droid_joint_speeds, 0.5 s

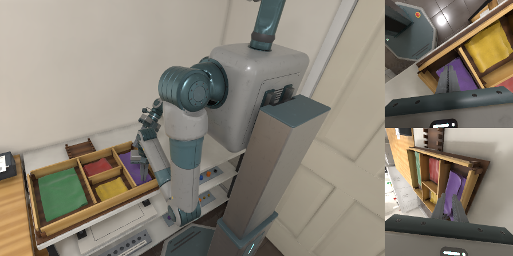R joints 75 2 -131 68 -13 27 1, 528 173 94, -24 69 -69, -1 -71 -71, 21. L joints -12 0 -5 123 -5 -109 -23, 347 225 37, 3 6 -100, 43 90 6, 2. Torso joints 929. Base. Camera -319 550 855, 62 -56 -56, -60 -79 12

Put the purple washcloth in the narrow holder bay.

[0.00, 0.00, 0.00, 0.00, 0.00, 0.00, 0.00, 0.84, -0.02, -0.04, -0.13, 0.00, -0.24, 0.04, 0.11, 1.00, 0.000, 0.000, 0.000, 0.000]
